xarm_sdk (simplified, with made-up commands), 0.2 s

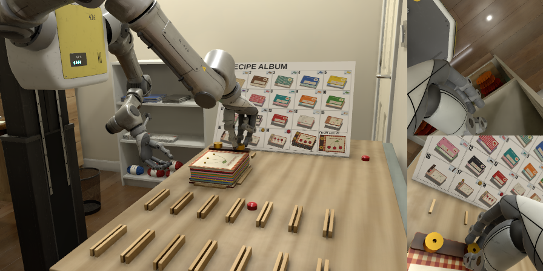R 638 -45 923, -1 0 -100, 33 94 -1, 14, tips 16 35 133, 26 63 134, 6 68 135, -11 47 60. L 275 231 752, 94 0 -34, 34 0 94, 14, tips 16 -36 134, 25 -66 136, 6 -66 135, -11 -67 131. Base. Camera 915 -982 1198, -36 90 -25, 93 37 -4
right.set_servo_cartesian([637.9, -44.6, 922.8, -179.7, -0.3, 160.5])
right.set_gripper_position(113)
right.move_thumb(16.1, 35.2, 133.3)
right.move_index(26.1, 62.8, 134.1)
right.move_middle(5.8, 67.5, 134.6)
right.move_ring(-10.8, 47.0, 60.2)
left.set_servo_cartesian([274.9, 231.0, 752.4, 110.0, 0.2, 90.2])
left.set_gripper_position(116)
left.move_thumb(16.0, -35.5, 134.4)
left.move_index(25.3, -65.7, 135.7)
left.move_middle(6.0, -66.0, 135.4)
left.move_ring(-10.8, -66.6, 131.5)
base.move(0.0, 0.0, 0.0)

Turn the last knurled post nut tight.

right.set_servo_cartesian([638.4, -43.7, 923.5, -179.9, 0.1, 139.5])
right.set_gripper_position(1)
right.move_thumb(17.0, 58.0, 124.9)
right.move_index(23.8, 55.7, 131.4)
right.move_middle(5.7, 54.5, 129.2)
right.move_ring(-10.8, 46.4, 60.3)
left.set_servo_cartesian([274.9, 231.3, 752.2, 110.1, 0.3, 90.2])
left.move_thumb(15.9, -35.6, 134.4)
left.move_middle(6.0, -65.9, 135.3)
base.move(0.1, 0.0, 0.0)
